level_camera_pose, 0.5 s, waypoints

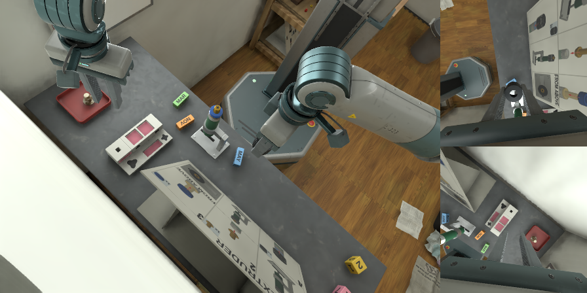R -149 565 319, 0 100 0, -97 0 23, 34. L 206 560 235, 0 100 0, -64 0 -76, 42. Camera 1543, 17 92 36, 98 -18 0
R463641330500600500403500523034 L552640309500600500436500424042

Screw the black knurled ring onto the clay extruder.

L527633330500600500440500420032
